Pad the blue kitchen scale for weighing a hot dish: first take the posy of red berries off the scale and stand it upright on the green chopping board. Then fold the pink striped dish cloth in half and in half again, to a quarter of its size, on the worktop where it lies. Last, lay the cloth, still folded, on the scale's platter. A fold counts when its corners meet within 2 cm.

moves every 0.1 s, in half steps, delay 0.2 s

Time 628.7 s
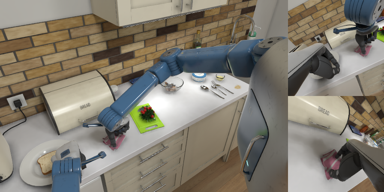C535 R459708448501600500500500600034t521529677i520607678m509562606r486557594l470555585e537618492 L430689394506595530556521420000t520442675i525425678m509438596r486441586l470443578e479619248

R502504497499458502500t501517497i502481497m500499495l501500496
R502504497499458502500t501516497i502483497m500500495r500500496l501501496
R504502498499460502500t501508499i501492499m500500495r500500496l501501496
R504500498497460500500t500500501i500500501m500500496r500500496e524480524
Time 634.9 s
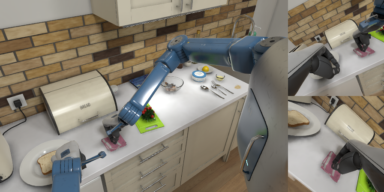C535 R457708445499600501432498573000t521556677i523575679m509562605r486557594l470556585e547606504 L430689394506595530556521420000t520442675i525425678m509438596r486441586l470443578e479619248

Rt501509497i501490497m500500499
R503506500t502521492i503478492m500500496r500501496l501500497
Rt504532487i506468486m500499495r500500496l501501496
Rt504535485i506467484m500500495r500500496
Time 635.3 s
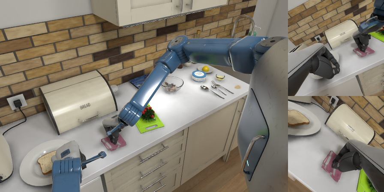C535 R457708445499600501432498573000t521558678i523574679m509562605r486557594l470556585e547607504 L430689394506595530556521420000t520442675i525425678m509438596r486441586l470443578e479619248

R507504497502496501500m500500495r500500496l501501496
R514504490502488501500m500500496r500500496
R519504484500480500500m500500496r500501496l500501497
R523504477500474500500m500500496r500501496l500501497
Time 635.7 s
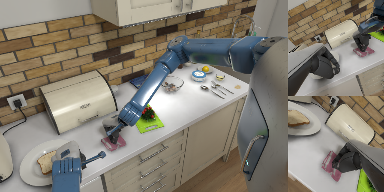C535 R457708445499600501431498572000t520559677i524573678m509562599r486557588l470557580e547607504 L430689394506595530556521420000t520442675i525425678m509438596r486441586l470443578e479619248

R527504475500472500500m500500496r500501496l500501497
R527502475500472500500m500500496r500501496l500501497e513492509
R527502475500472500500m500501497l500501497e515488513
R526502474499470502500m500501497r499502498e515490510
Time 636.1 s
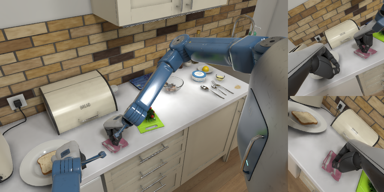C535 R460708441498600502421498561000t520560677i524573679m509562593r486558583l470558575e550606506 L430689394506595530556521420000t520442675i525425678m509438596r486441586l470443578e479619248

R526502474499472502500m500501498
R524502476498474499500m500501499r499502499
R526502474498476499500
R524502476500478500500t505533486
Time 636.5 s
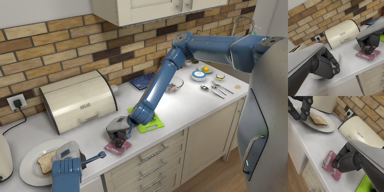C535 R464708437497600502410497544000t520560677i524573679m509563589r486560580l469559573e554603509 L430689394506595530556521420000t520442675i525425678m509438596r486441586l470443578e479619248

R526502474500478500500r500501499
R527502472498476499500
R524502476497478500500
R521502478499480502500
